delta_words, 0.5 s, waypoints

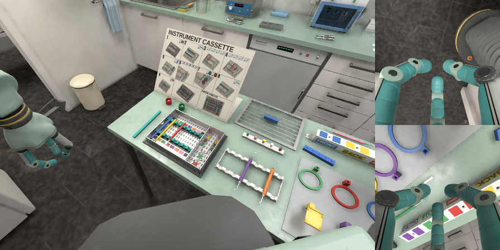R 636 453 216, 0 100 0, 21 0 98, 24, tips 0 -20 146, 17 10 146, -17 10 146. L -363 418 252, 0 100 0, 99 0 15, 20, tips 0 18 146, 16 -9 147, -15 -9 147. Base. Head -11 49. Camera 562, 0 75 66, 100 0 0

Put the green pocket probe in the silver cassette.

R right 126 down 2 near 40 cw 18 tipright 1 close 1t500500500i500500500m499500500 L right 0 open 1t500501501i499500500m500500500 B500500500
